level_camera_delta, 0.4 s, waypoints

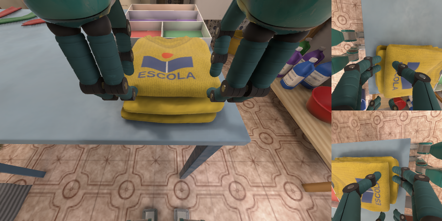R 80 118 142, 0 99 17, -1 17 -99, 24, tips 0 -21 145, 12 20 147, -12 20 146. L -60 114 142, 1 99 16, 1 -16 99, 24, tips 0 21 145, 12 -20 147, -12 -20 146. Base. Head 0 54. Camera 208, 0 81 58, 100 0 0

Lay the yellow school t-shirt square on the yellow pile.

R497524501498500499501t500500500i500500501m500499500 L495529503499500501500t500501500i500500500m500500500 B500500500 E500499
